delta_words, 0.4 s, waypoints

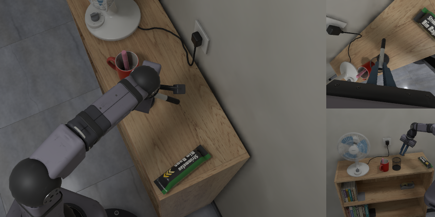R -50 968 455, -2 94 35, -27 33 -91, 16. Camera 2202, 0 92 38, 100 0 0

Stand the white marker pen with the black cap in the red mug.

R left 26 up 52 away 41 tipaway 8 cw 14 tipleft 22 close 16
